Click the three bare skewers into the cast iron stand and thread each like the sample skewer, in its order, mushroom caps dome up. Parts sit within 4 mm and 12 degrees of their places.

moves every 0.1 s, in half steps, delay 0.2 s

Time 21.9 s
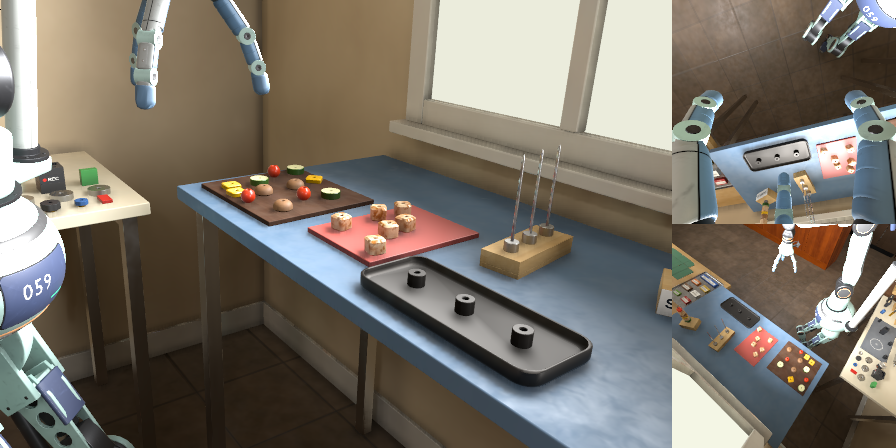C520 R462520409501600500518500598142t500418647i571541647m429541647e390439455

hold
B501498502
B505495507
B511489515
B517484522
B522479529
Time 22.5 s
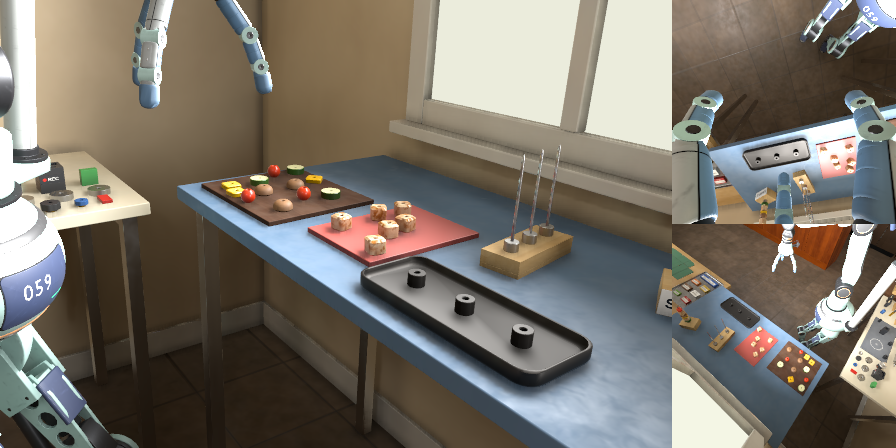C520 R463520409501600500516500599142t500418647i571541647m429541647e391439454

B527475535
B530471539
B533469543
B535467546
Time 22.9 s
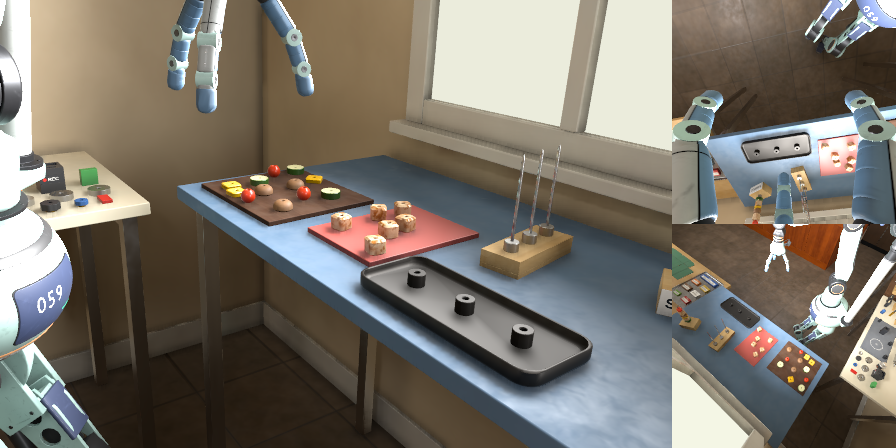C520 R479520406501600500506500600142t500418647i571541647m429541647e402439442

B536466547
B537466548
B536467548
B534468546
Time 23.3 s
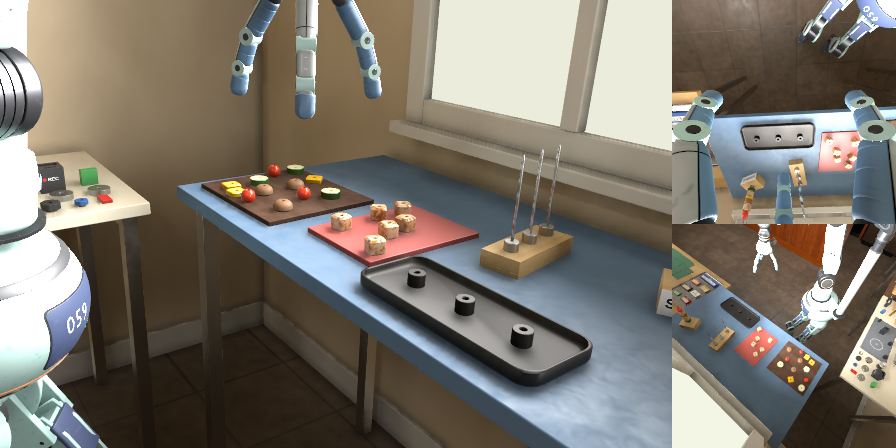C520 R497520404501600500493500600142t500418647i571541647m429541647e414439432

B531470542
B528473537
B525477532
B520481526
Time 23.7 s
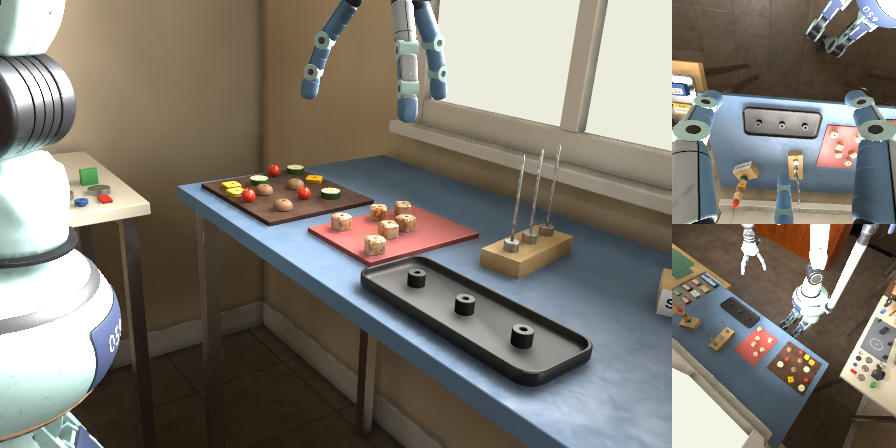C520 R518520405500600500478500598142t500418647i571541647m429541647e434439420

B515485520
B509490513
B504496506
hold
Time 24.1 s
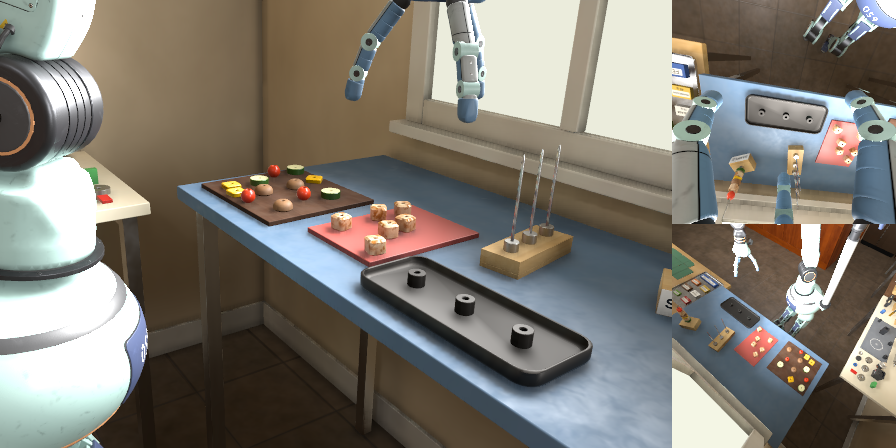C520 R527520407500600500472500596142t500418647i571541647m429541647e442439416

hold
hold
hold
hold
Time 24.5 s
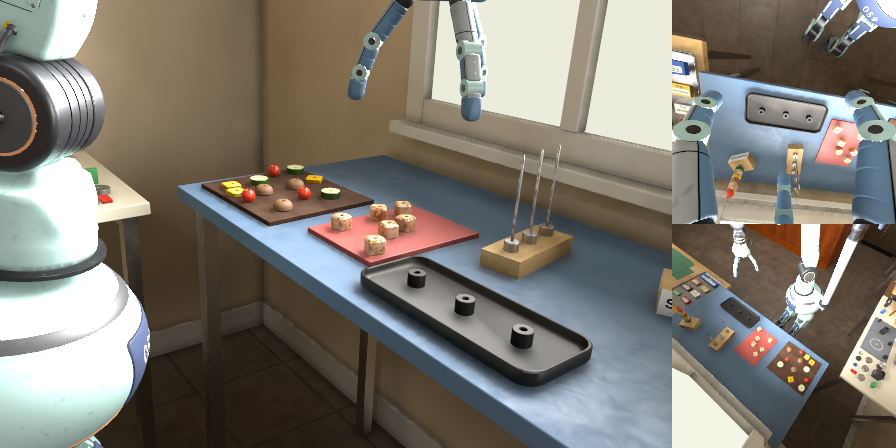C520 R527520407501600500472500596142t500418647i571541647m429541647e442439416

hold
hold
R500508500e500508500
R498522499e500522500
R498534499e499538502
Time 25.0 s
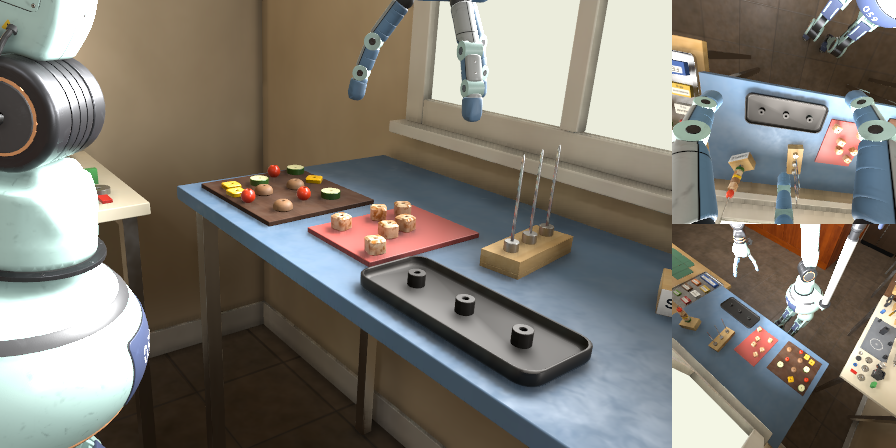C520 R527520407501600500472500596142t500418647i571541647m429541647e442439416

R498542499500500500500e500546500
R500550500e502546501
R502546501e500544500
R502542501e499542502
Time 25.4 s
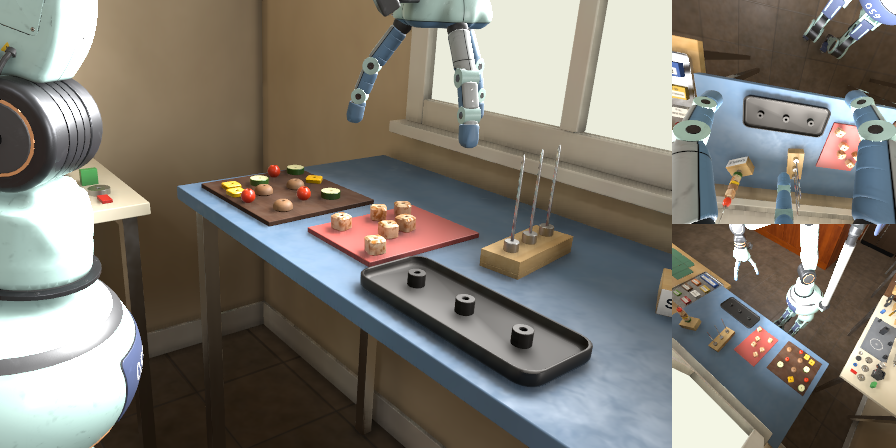C520 R527527407500600500472500596142t500418647i571541647m429541647e443446416

R500540500e499542502
R500538500e499540502
R500538500e499540502
R502540501e500540500
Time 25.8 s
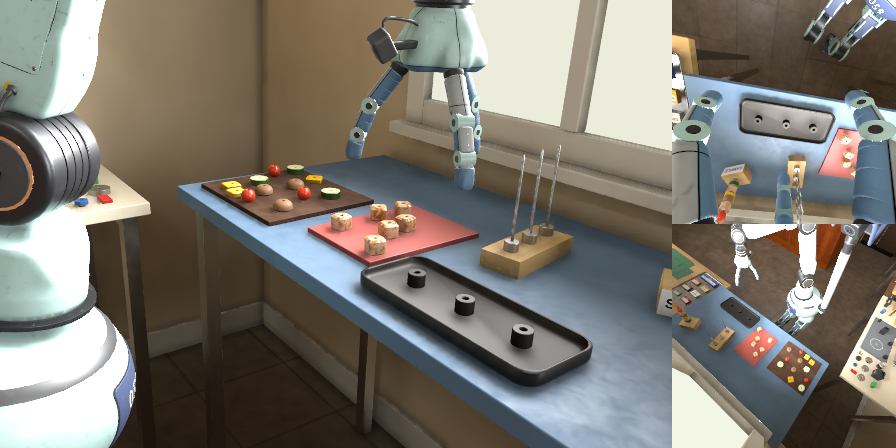C520 R527537407500600500472500596142t500418647i571541647m429541647e443455416

R502540501e502540501
R500540500e501538503
R500540500e499538502
R500534500e499538502
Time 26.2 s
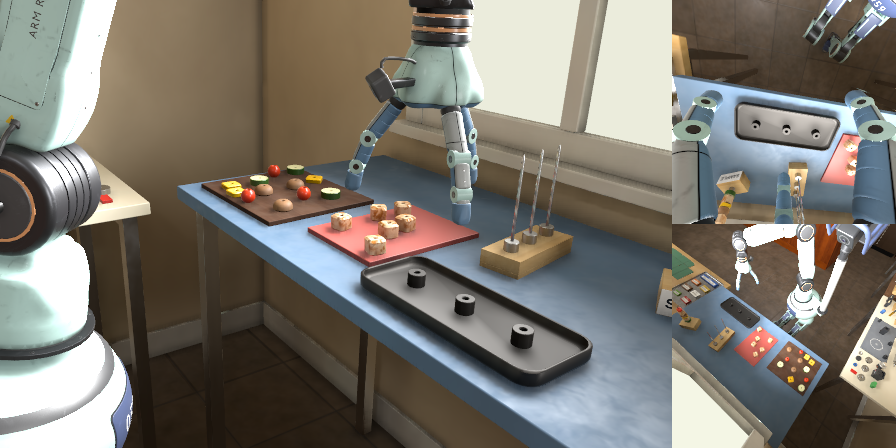C520 R527546407500600500472500596142t500418647i571541647m429541647e443464416

R500522500e496536503
R500510500
hold
hold
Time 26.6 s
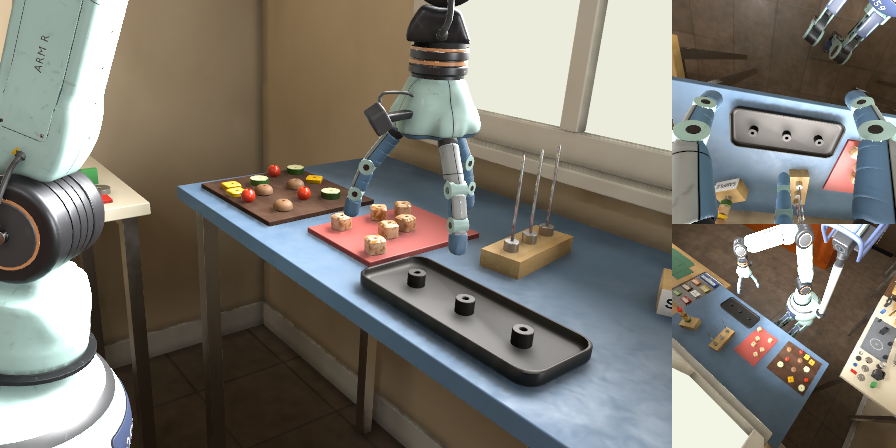C520 R527553407500600500472500596142t500418647i571541647m429541647e443472417

hold
hold
E499500
E491501
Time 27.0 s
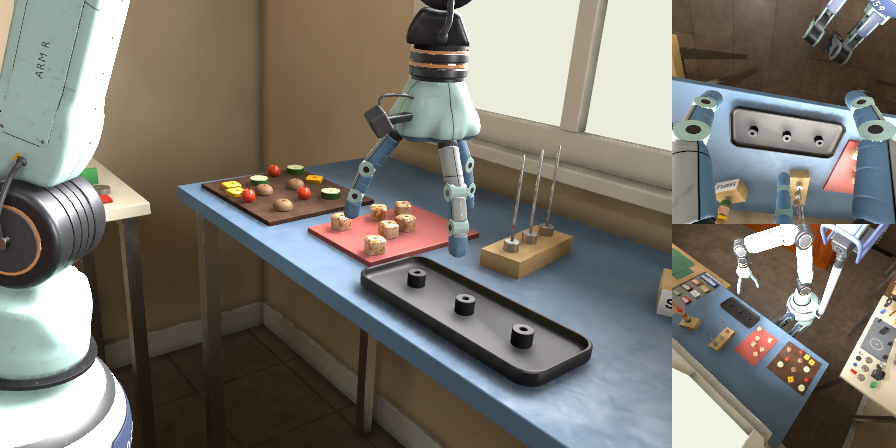C520 R527554407500600500472500596142t500418647i571541647m429541647e443473417

E480503
E476504
hold
hold
hold
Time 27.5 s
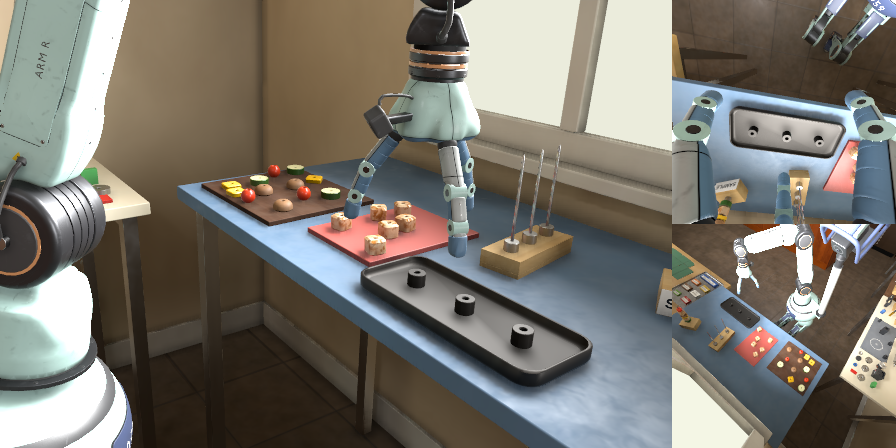C520 R527554407500600500472500596142t500418647i571541647m429541647e443473417

hold
hold
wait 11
R509504515503510497500t500509500i492495500m508495500
R519508532508522497500t500512500i490494500m510494500
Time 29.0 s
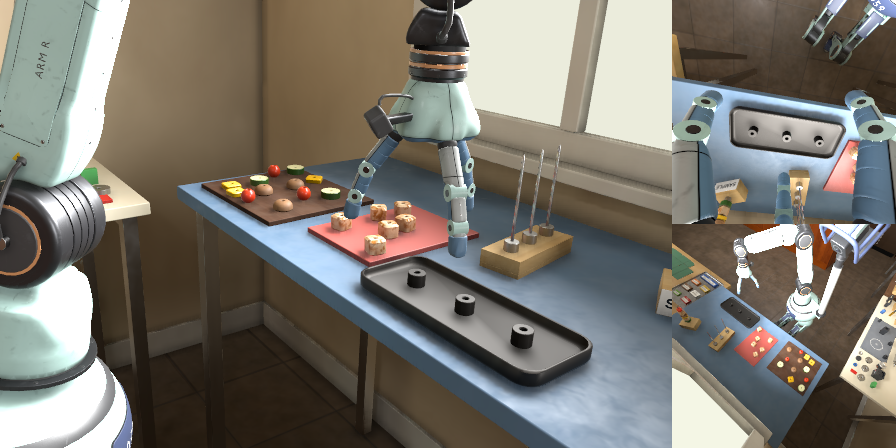C520 R527554407500600500472500596142t500418647i571541647m429541647e443473417

R525510546510530498500t500511500i490495500m510495500
R531512553511534496500t500508499i491495499m509495499
R532514556511534496500t500506500i491495500m509495500
R530512555513536495500t500505500i491494500m509494500
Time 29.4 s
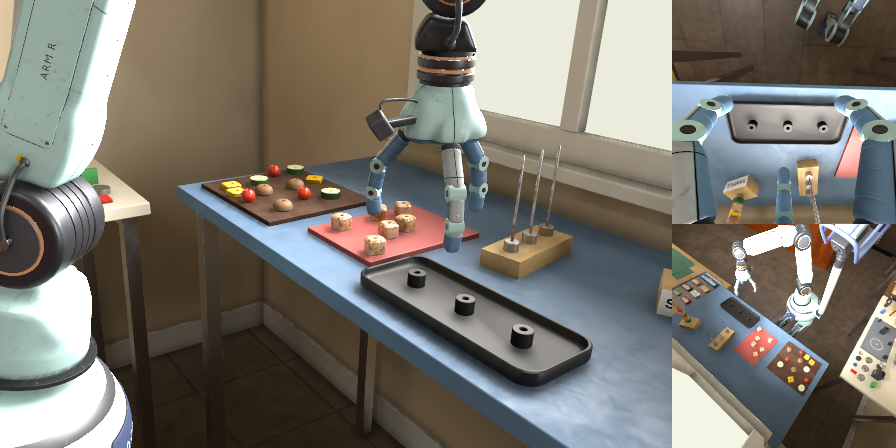C520 R531555415503600505489495599123t500430647i560535647m440535647e445474417

R530512555513536495500t500506500i490494500m510494500
R532514556513536495500t500507500i490494500m510494500
R532514556513536495500t500508500i490495500m510495500
R530512555511534494500t500508500i490494498m510494498
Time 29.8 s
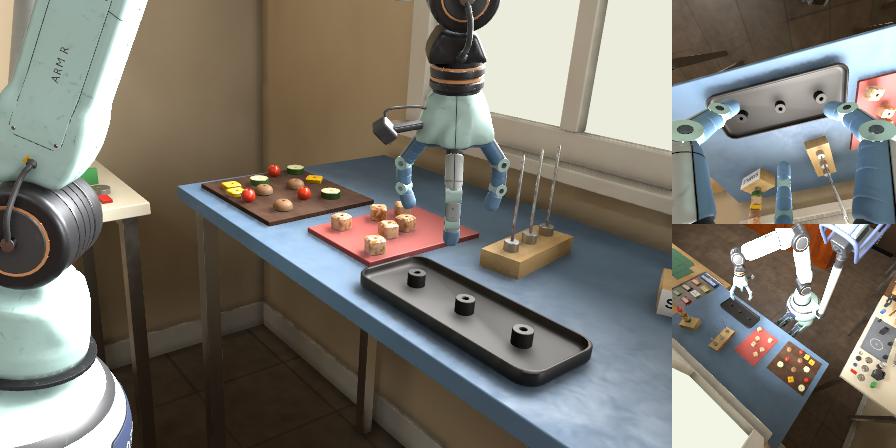C520 R538558428508599513516486598100t500438647i549528647m451528647e449475418

R530512555511534496500t500508500i490494494m510494494
R530512555512536497500t500508500i490494491m510494491
R532512556513536495500t500508500i489494488m511494488
R530514555513534495500t500511495i490494491m510494491
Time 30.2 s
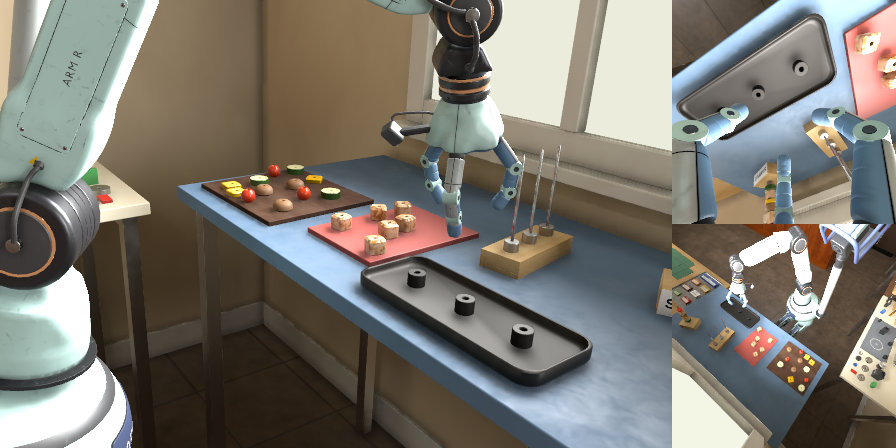C520 R546561440515597518541478588074t500448647i536520643m464520643e452477420

R530512555511534494500t500512491i491495495m509495495
R530512555511536494500t500512488i491495498m509495498
R532512556513536495500t500513490i489494499m511494499
R534512552513534495500i495497500m505497500
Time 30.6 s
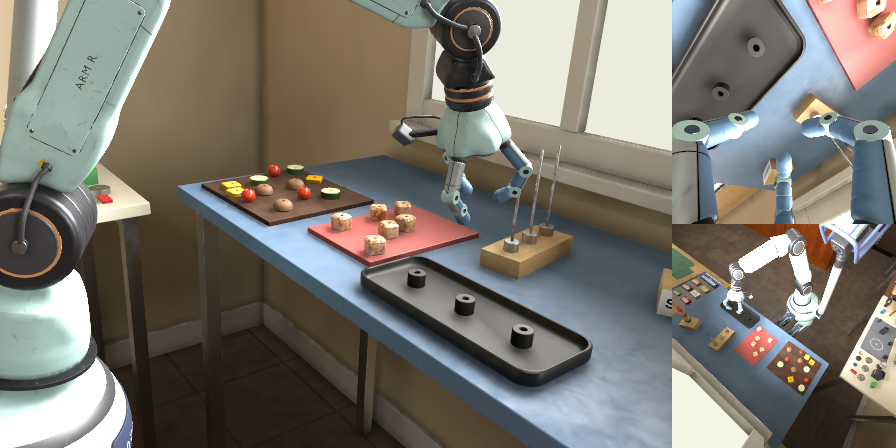C520 R554564454525595521564468569043t500464638i523513633m477513633e457479423

R538512547508524497500t500507498i496497500m504498500
R539510541503512497500t500505500i497498500m503498500
R531508529t500505500
R520504515t500506500
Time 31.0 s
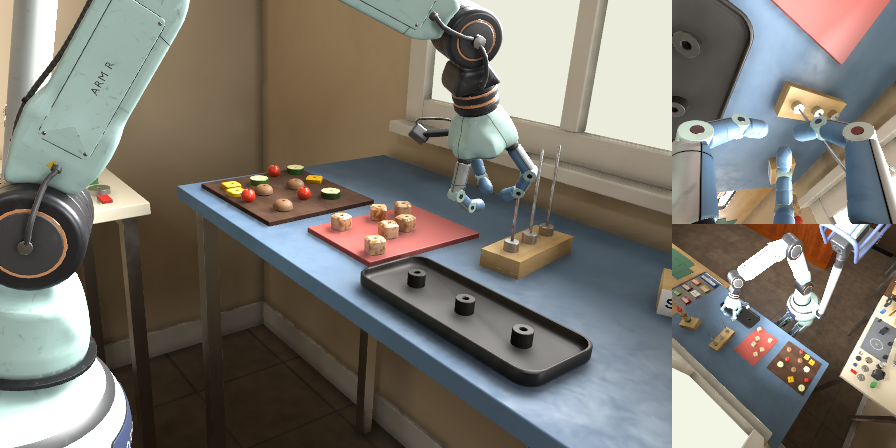C520 R562566465531593522575463554026t500474633i516509633m484509633e463483427

R508500506t500506500
R503500503t500505500
Rt500501499i498499499m502499499
Rt500504497i494497496m506497496
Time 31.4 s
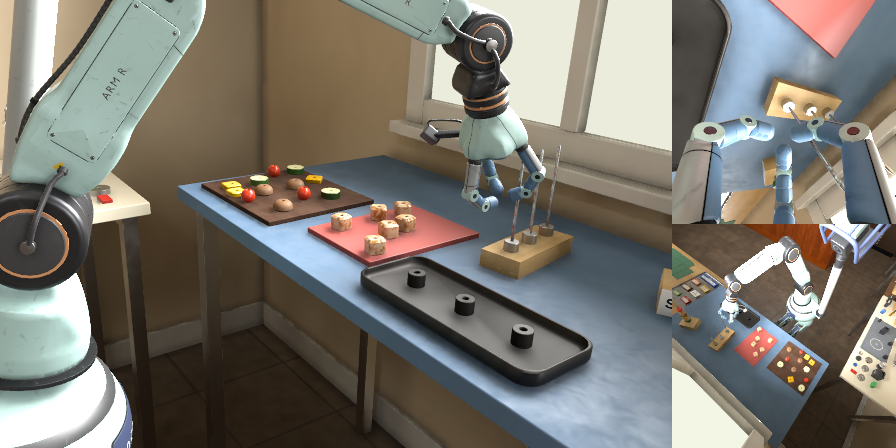C520 R564567467531593522575462554018t500481633i514508633m486508633e466485428

Rt500502499i497499499m502499499
Rt500505498i495497497m505497497
Rt500500501i504502502m497502502
Ri504502502
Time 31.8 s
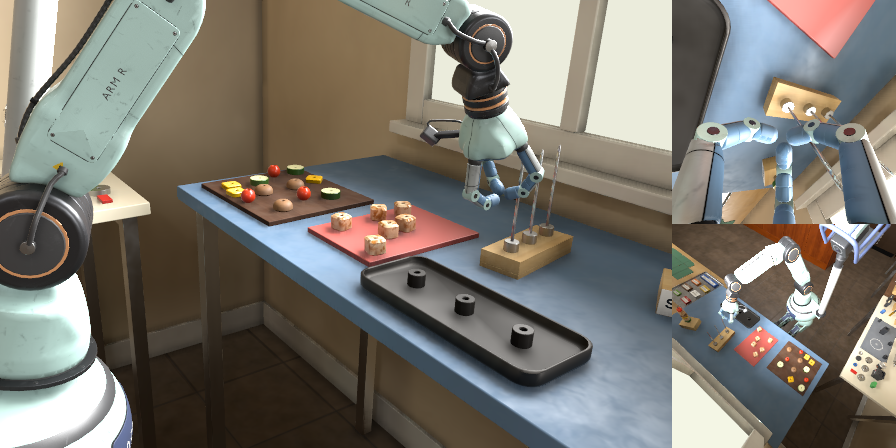C520 R564567467531592522575462554010t500484631i510506630m490506630e465485428

Rt500499502i492496501m508496501
Ri503502506m497502506
Rt500500501i504503506m495503506
Ri510505507m490505507
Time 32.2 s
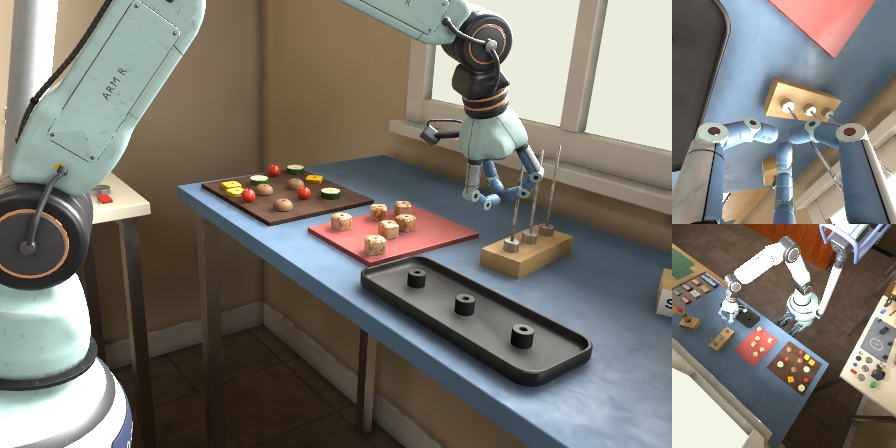C520 R564567467531592522575462554009t500484632i509505632m491505632e465485428

Ri508504506m492504506
Ri506503506m494503506
Ri505503505m495503505
Ri505503505m495503505
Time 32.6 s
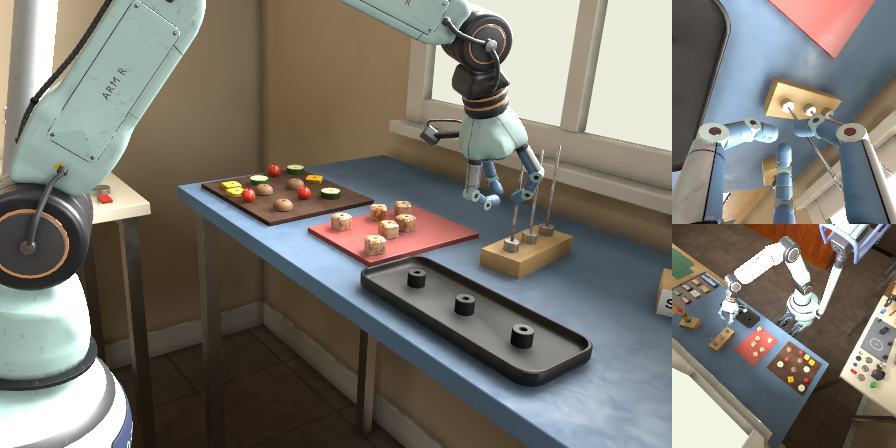C520 R564567467531592522575462554023t500484633i518510641m482510641e465485428

Rm496502503
hold
hold
hold
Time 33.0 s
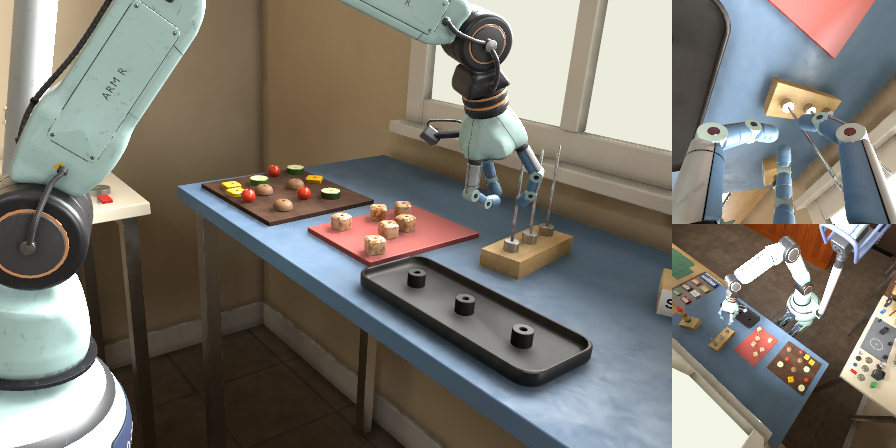C520 R564567467531592522575462554031t500485633i524514646m476514646e465485428

hold
R507522505
R515546511
R520560515
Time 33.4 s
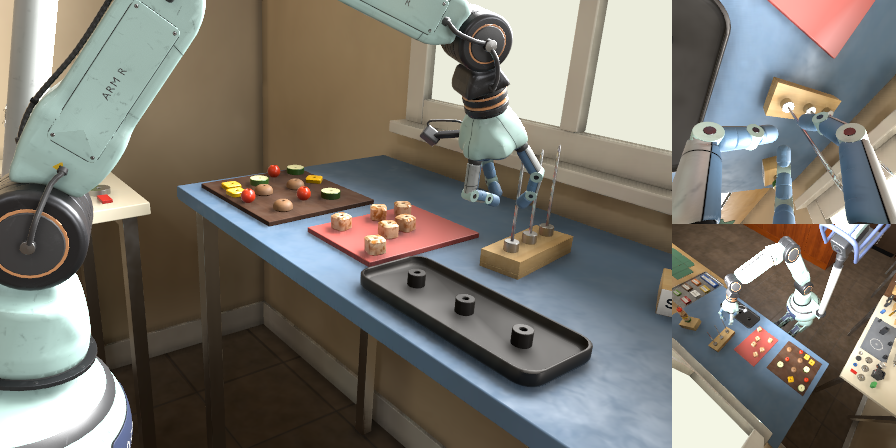C520 R565569467531592522575462554032t500484633i524514647m476514646e466485428

R519558517
R516554514
R513546510
R508534506
